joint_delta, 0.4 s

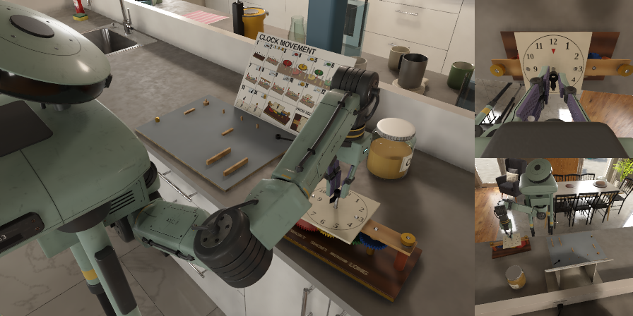R joints 92 112 -66 95 115 -110 4, 581 -295 166, 1 -1 -100, 13 -99 1, 15. Torso joints 619. Base. Camera 25 -621 719, 51 62 -60, 75 -66 -5

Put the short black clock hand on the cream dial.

R503491497512495506505493 B500500500
